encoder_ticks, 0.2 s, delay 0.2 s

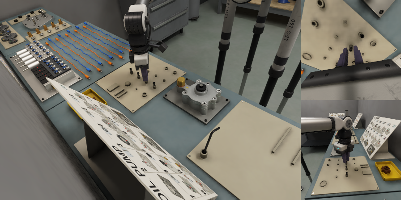R joints 66 92 -93 117 -90 86 -99, 674 -58 36, 0 0 -100, 50 87 0, 18. Torso joints 580. Base. Camera 923 521 527, -28 -65 -71, -85 51 -13
2796,3093,984,3377,1023,3029,922,18,580,0,0,2048

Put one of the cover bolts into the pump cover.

2796,3092,982,3376,1021,3028,921,21,580,0,0,2048
